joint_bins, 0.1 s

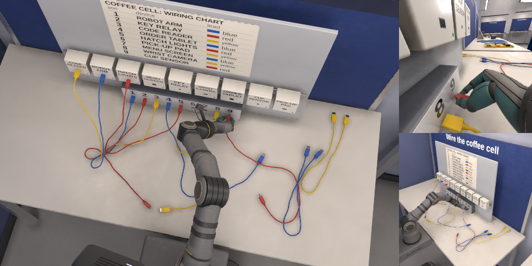R joints 7 53 31 83 84 -68 2, 647 -9 55, 72 -10 -68, -13 -99 0, 2, tips 13 28 104, 13 47 106, 6 38 52. Torso joints 508. Base. Camera -86 -53 1755, 36 8 -93, 20 -98 0

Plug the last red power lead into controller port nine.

128 128 128 128 128 128 128 5 128 127 128 128 130 128 128 128 128 128 128 128 128
